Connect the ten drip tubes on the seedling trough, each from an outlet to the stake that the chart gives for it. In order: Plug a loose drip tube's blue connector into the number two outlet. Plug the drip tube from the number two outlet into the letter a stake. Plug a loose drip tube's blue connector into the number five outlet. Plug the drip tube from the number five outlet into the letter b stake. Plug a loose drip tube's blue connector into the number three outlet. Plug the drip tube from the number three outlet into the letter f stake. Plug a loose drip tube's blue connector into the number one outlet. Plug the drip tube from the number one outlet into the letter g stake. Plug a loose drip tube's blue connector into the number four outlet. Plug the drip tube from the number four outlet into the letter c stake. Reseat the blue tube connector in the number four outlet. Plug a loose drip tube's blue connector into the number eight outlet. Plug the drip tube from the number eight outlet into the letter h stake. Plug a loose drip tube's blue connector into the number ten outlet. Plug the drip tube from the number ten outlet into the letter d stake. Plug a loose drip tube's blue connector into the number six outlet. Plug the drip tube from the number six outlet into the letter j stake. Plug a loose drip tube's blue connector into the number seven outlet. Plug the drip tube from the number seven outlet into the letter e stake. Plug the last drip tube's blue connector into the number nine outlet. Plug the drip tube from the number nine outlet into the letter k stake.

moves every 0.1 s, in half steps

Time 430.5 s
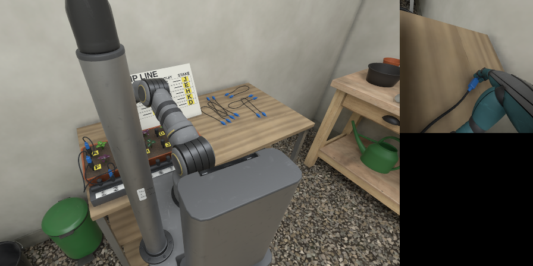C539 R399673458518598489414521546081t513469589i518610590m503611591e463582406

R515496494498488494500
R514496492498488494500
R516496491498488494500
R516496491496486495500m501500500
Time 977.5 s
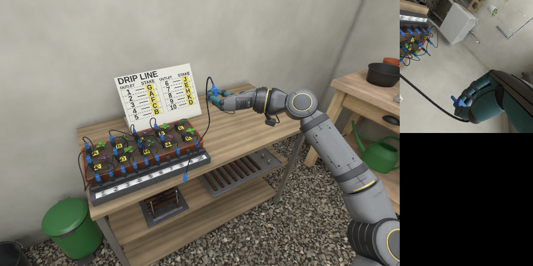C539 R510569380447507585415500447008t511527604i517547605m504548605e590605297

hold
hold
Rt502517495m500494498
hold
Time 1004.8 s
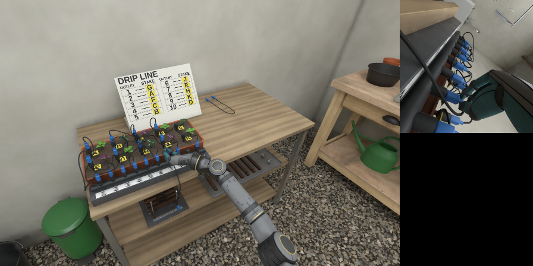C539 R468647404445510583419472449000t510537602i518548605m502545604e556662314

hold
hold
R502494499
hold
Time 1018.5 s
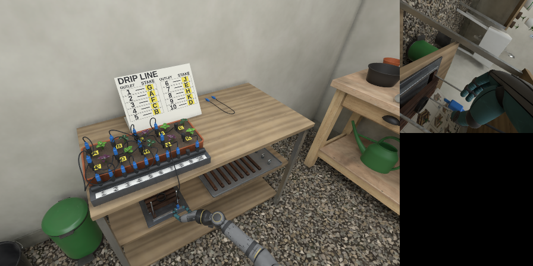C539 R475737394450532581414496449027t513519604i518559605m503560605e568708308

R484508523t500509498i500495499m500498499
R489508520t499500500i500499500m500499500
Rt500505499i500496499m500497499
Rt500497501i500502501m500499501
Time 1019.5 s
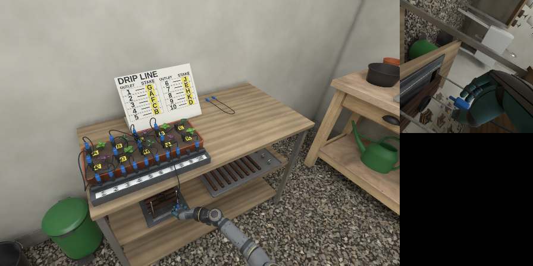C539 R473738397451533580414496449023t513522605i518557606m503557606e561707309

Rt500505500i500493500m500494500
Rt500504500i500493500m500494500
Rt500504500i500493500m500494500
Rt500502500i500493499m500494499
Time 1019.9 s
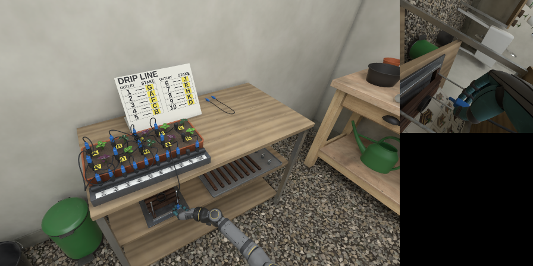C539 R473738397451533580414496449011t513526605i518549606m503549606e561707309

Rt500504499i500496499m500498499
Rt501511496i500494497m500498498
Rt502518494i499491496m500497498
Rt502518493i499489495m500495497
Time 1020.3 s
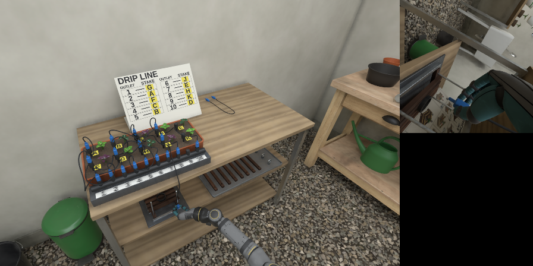C539 R473738397451533580414496449009t513527605i518548606m503549605e561707309

Rt501517494m501494497
Ri499488495
hold
R502494493
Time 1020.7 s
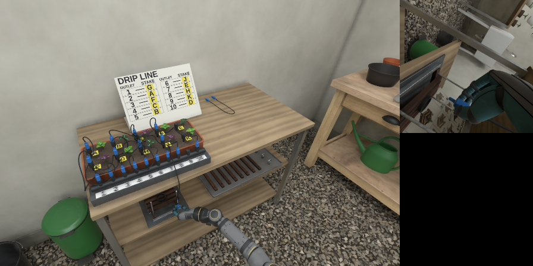C539 R473738397451533580414496449008t513528604i517548605m504548605e561707309

R507484481
R516470462499498498500
R526458440499496498500
R531440428499494498500
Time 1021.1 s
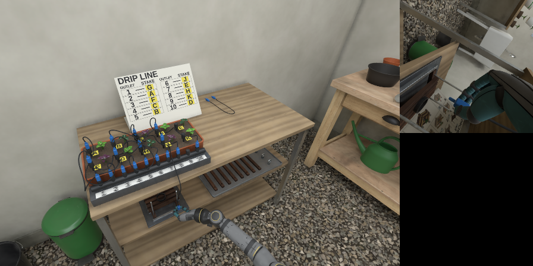C539 R474736394451533580414497449008t513528604i517548605m504548605e568706309

R532418424499494498500
R527396436499492498500
R518376455499492496500
R509362474497492497500
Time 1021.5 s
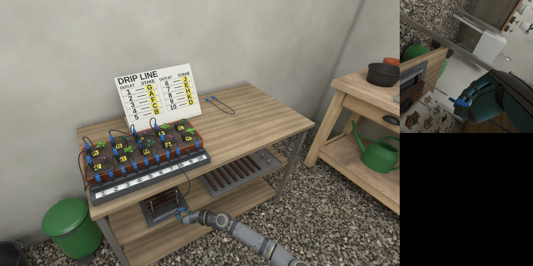C539 R479721383449534579416498446008t513528604i517548605m504548605e582696308

R501356483497492497500
R498352486
R499350488499494498500
R497350490499494498500
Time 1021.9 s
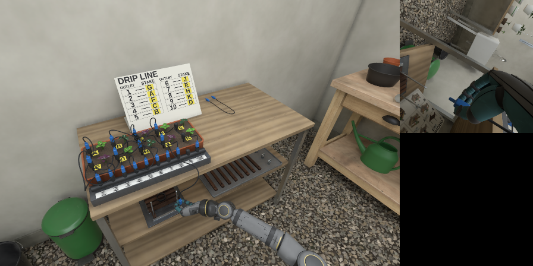C539 R479700381447536577418498443008t513528604i517548605m504548605e585681309

R497352490499492498500
R496354493499492498500
R496354495499492498500
R496354499
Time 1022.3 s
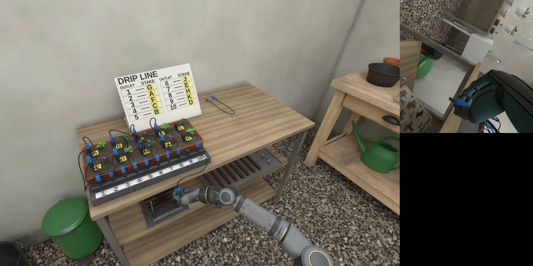C539 R479678379444537574420499440008t513528604i517548605m504548605e582669309

R493354504499496498500
R490356509
R489356514
R490360515
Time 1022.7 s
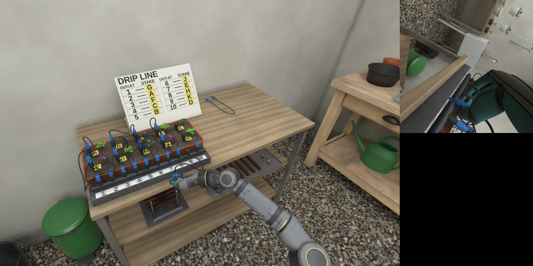C539 R477656380443538573421500439008t513528604i517548605m504548605e575659308

R492368517
R492384517
R494406514
R495432512t502517494m500495498
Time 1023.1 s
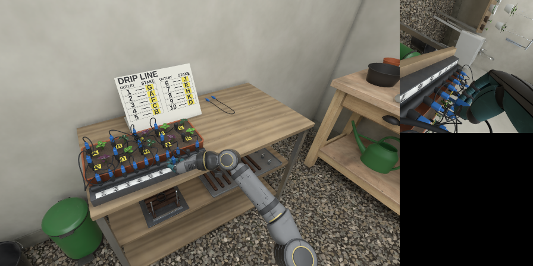C539 R476638383443538573421500439008t513528604i517548605m504548605e562651307

hold
R499480504
hold
hold
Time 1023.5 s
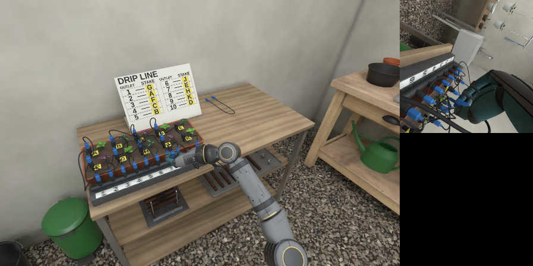C539 R476633384443538573421500439008t513528604i517548605m504548605e556650306

hold
hold
hold
R500496500
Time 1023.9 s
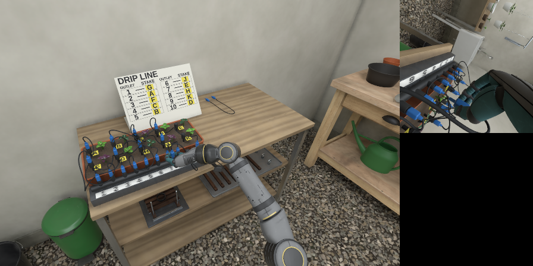C539 R476633384443537573421500439008t513528604i517548605m504548605e556650306

R500486500e498490501
R500468500e498474501
R500450500e496456501
R502434501e487442498
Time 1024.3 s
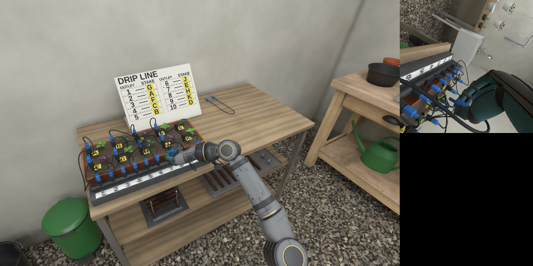C539 R476629384443537573421500439008t513528604i517548605m504548605e556647306

R500430500e484438496
R500432500e487438498
R500438500e496440499
R502440501e500440500
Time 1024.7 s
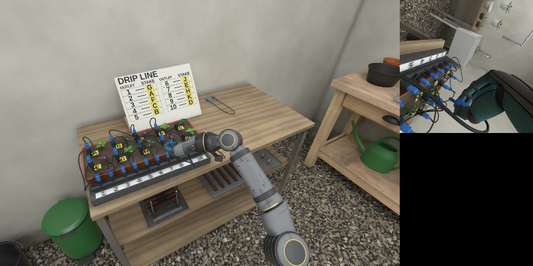C539 R476619384443537573421500439008t513528604i517548605m504548605e554637306

R502442501e502440499
R502442499e502442499
R500444500e500444500
R500442500e498444501
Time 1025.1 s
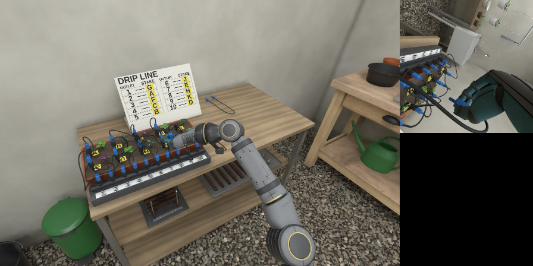C539 R476611384443537573421500439008t513528604i517548605m504548605e554629306

R500442500e498444501
R500444500e502444501
R500454500e516448504
hold
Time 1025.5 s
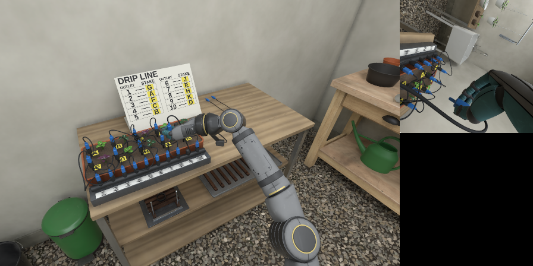C539 R476602384443537573421500439008t513528604i517548605m504548605e554620306

R502484501
hold
hold
hold
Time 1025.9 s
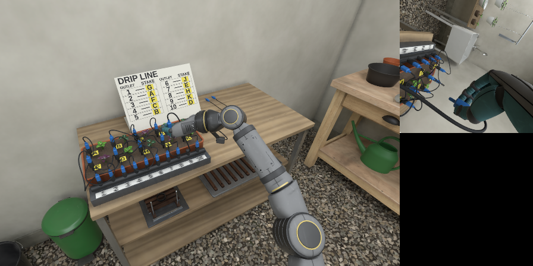C539 R476601384443537573421500439008t513528604i517548605m504548605e556618306

hold
hold
B505498500
Ri500489496m500496499 B515495500
B528490500
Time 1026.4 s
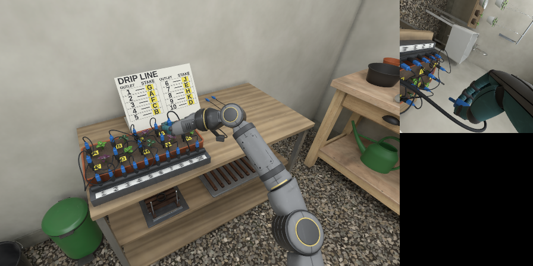C539 R476600387443537574421500439008t513528604i517548606m504549606e555618309

B541485501
B551480501
Ri499487495m500493497 B559478501
B563476501
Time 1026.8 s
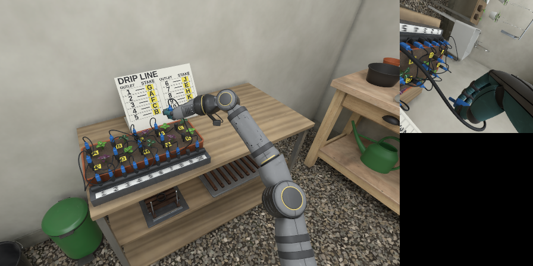C539 R474600409443537573421500439007t513528604i518548606m504548606e554618329

B564476501
B563476501
B558478501
B551481501
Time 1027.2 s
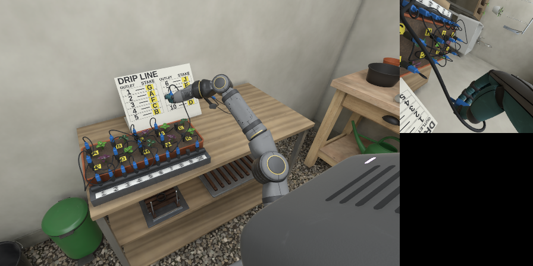C539 R472601435443538573421500439007t513528604i517548606m503548606e552618355

B540485500
B528489500
B515494500
hold
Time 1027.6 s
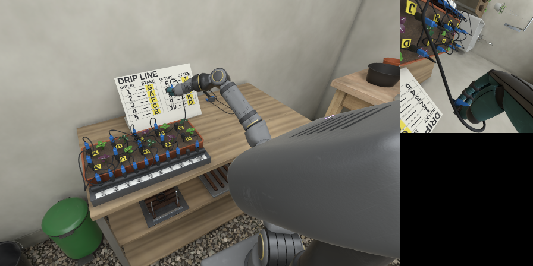C539 R472601446443537573421499438007t513528604i517548606m503548606e552618368

hold
hold
R500500500
hold
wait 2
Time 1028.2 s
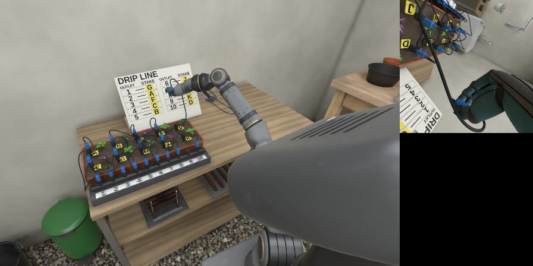C539 R472601445443537573421500438007t513528604i517548606m503548606e552618368

R506510498
R509526495
R513548496
R515566496
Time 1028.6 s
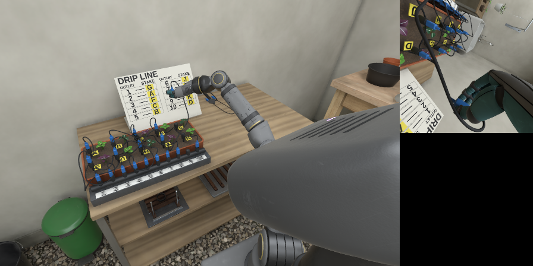C539 R472604445443537573421500439007t513528604i517548606m503548606e556619369

R512582499500500500500
R509594502
R504594507
R501588510
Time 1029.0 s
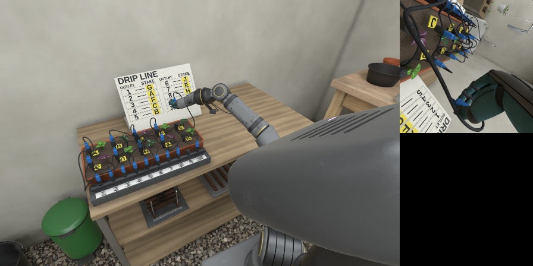C539 R474615445443537573421500439007t513528604i517548606m503548606e566624370

R497574511
R496558509
R497536505
hold
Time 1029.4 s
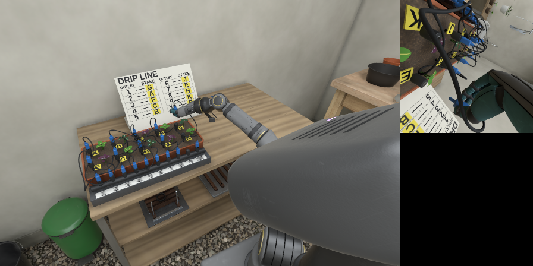C539 R473627447443537573421500439007t513528604i517548606m503548606e568629372

hold
R501502502
hold
hold
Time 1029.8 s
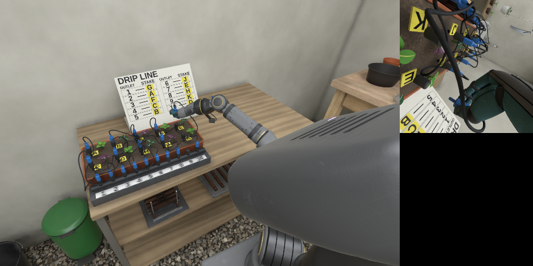C539 R473627447443537573421500439007t513528604i517548606m503548606e568629372

R500504500
R500506500
R500508500
R501510502
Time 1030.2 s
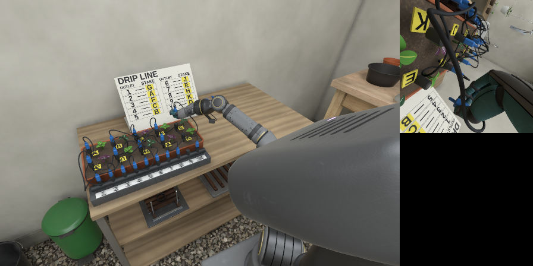C539 R473628447443537573421500439007t513528604i517548606m503548606e568630372

R501510502
R501512502
R501510502
R501510502
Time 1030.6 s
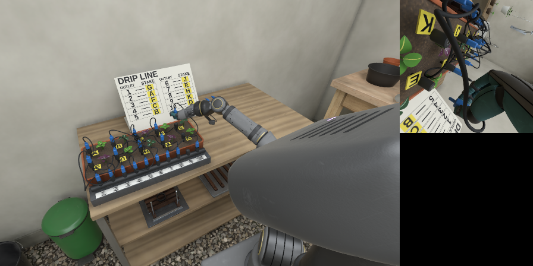C539 R473630447443537573421500439007t513528604i517548606m503548606e569630372

R501510502
R501512502
R500512500
R500512500
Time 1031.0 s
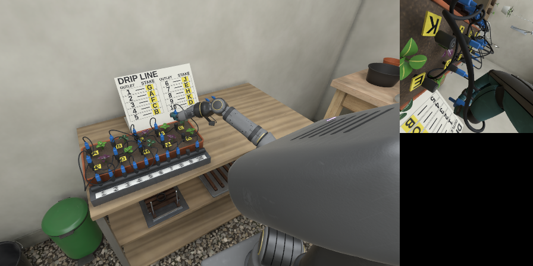C539 R473632447443537573421500439007t513528604i517548606m503548606e569631372

R498512501
R498512501
R498512501
R500512500
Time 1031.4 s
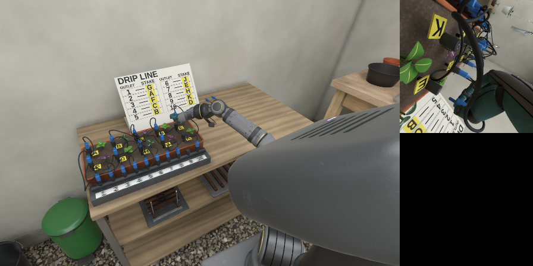C539 R473634447443537573421500439007t513528604i517548606m503548606e569632373

R500512500
R500512500
R500512500
R500512500
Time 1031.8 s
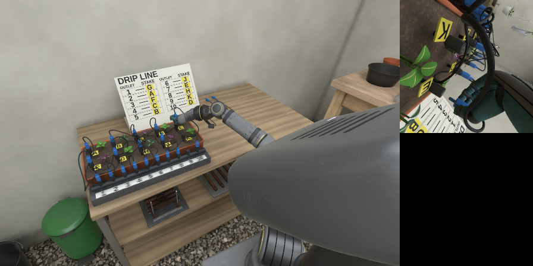C539 R473636447443537573421500439007t513528604i517548606m503548606e570633373

hold
hold
hold
hold
R500502500
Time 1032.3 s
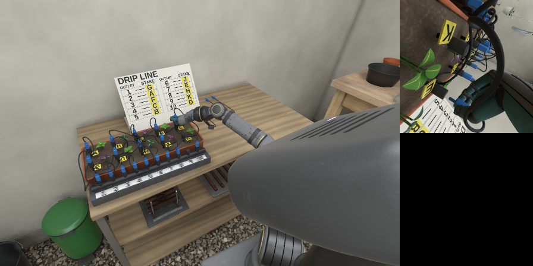C539 R473637447443537573421500439007t513528604i517548606m503548606e570633373

R500504500
R499508498
R501508498
hold
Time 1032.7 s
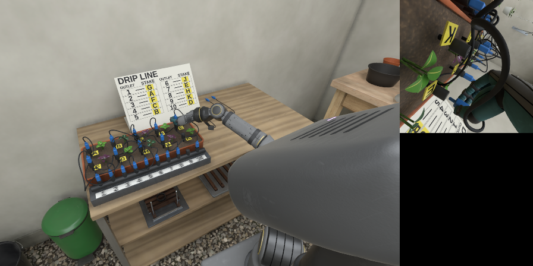C539 R473638447443537573421500439007t513528604i517548606m503548606e570634373

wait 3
R500500500
hold
R500502500
R500504500
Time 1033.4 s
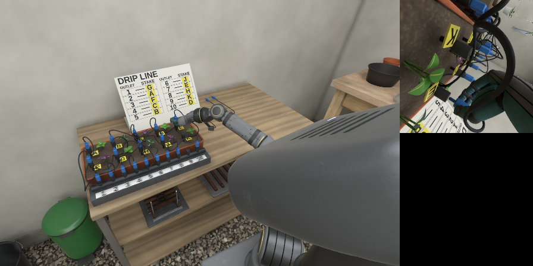C539 R473638447443537573421500439007t513528604i517548606m503548606e571634373

R502506499
R502506499
hold
R500504500
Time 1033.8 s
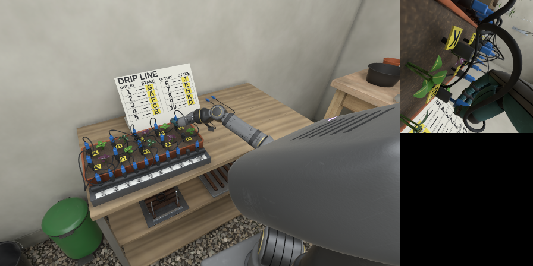C539 R473639447443537573421500439007t513528604i517548606m503548606e571634373

R500506500
hold
R500506500
R500506500
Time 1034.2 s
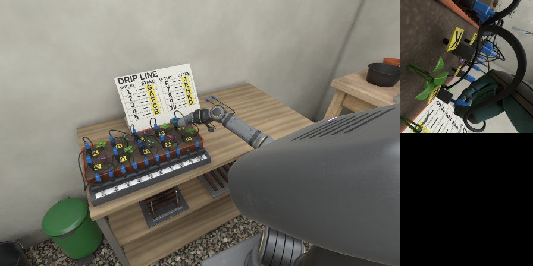C539 R473640447443537573421500439007t513528604i517548606m503548606e571635373

R501506502
hold
hold
hold
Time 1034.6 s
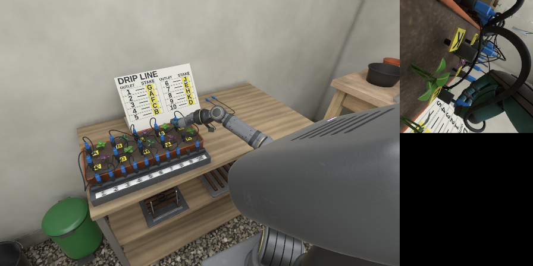C539 R473640447443537573421500439007t512528604i517548606m503548606e571635373

hold
Rt503525490i499482492m501491496
Rt504531485i499477489m501488494
R502504499t504532484
R502506501
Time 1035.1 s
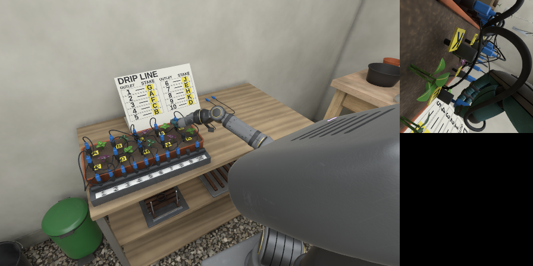C539 R473640447443537573421500439007t512528604i518547606m505548606e571635373

R502506501t505532483i498477488m499488494
R502508501
R502510501
hold
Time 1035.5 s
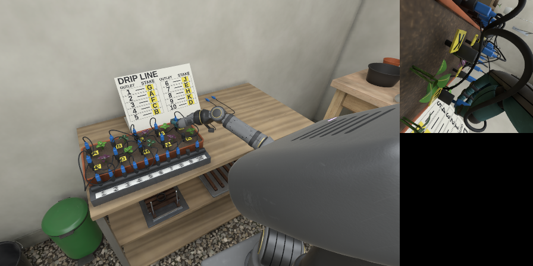C539 R473641447443537573421500439006t512529604i518547606m502548605e572635373

R501510502
R501512502
R501514502
R502514501
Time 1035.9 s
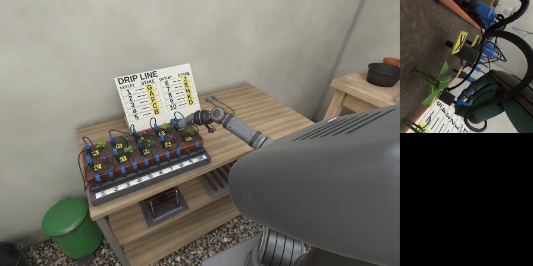C539 R473641447443537573421500439006t511529604i518547606m501548605e572636373

R502514501
R503516503
R503516503
R501518504t507533484i498476488m503487494
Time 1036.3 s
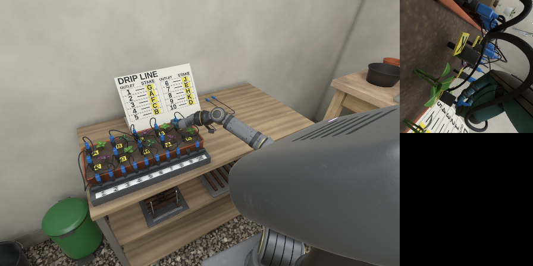C539 R473641447443536573421500439006t510529604i518547606m501548606e572636373

R501518504
R501520502
R501520504
R501520504
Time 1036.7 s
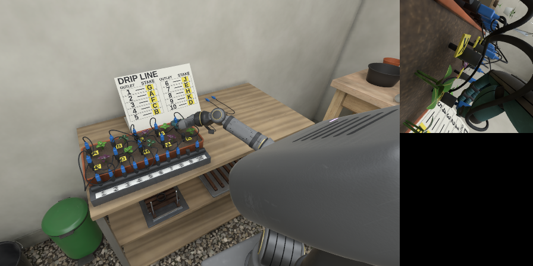C539 R473642446443536573421499439006t508529604i517547606m505548606e572636373

R501520504
hold
hold
hold
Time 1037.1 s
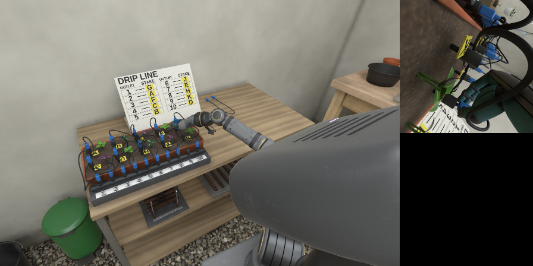C539 R473643446443536573421499439006t505529604i518546606m505548606e572637373

Rt511533484i498476488m499486493
hold
hold
R502508506t511530487i498480490m503487494
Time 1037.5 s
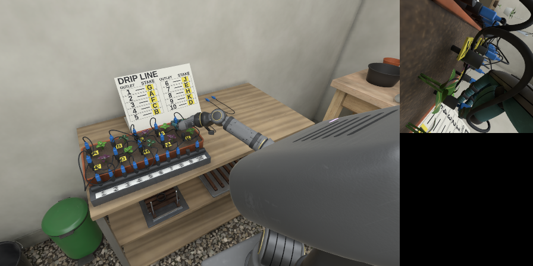C539 R473643446443537573421499439005t504528604i518545606m501548606e573637373

R502504506t511529488i498481491m503488495
R502502506t510523492i499486494m502491496
R501498504t509511498i499496498m501496498
R500498506t508498500i500509500m501506499
